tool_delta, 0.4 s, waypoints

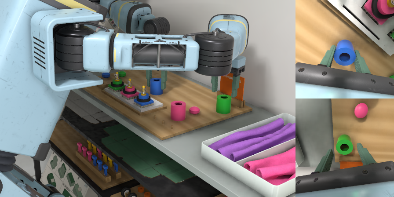R 251 526 1348, 0 100 1, -76 0 65, 63. L 33 567 1511, 1 100 0, -86 0 51, 47. Base. Camera 612, 0 38 92, 100 0 0

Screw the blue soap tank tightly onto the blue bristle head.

L587479407500500466490 B500500500
